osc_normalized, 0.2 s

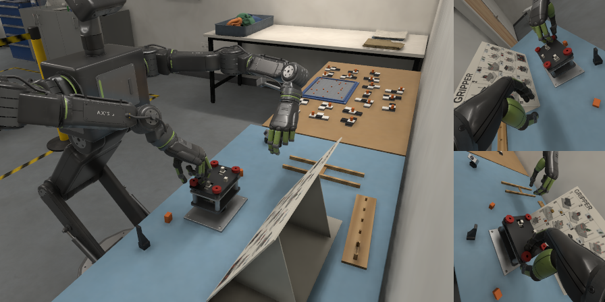R 452 -113 136, 0 0 -100, 79 61 0, 29, tips 15 25 124, 24 69 125, 6 68 125, -10 40 66, -22 39 60. L 608 121 162, 1 0 -100, -10 99 0, 29, tips 15 -25 124, 23 -69 125, 7 -70 126, -10 -40 66, -22 -39 60. Base. Camera 930 -748 673, -43 75 -50, 87 49 -2

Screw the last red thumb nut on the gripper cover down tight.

[0.003, 0.001, 0.003, -0.010, 0.000, 0.357, 0.41, 0.000, 0.000, 0.000, 0.000, 0.000, 0.000, 0.000, 0.000, 0.000, 0.000, 0.000, 0.000, 0.000, 0.000, 0.000, 0.000, 0.000, 0.000, 0.000, 0.000, 0.000, 0.39, 0.000, 0.000, 0.000, 0.000, 0.000, 0.000, 0.000, 0.000, 0.000, 0.000, 0.000, 0.000, 0.000, 0.000, 0.000, 0.000, 0.000, 0.000]
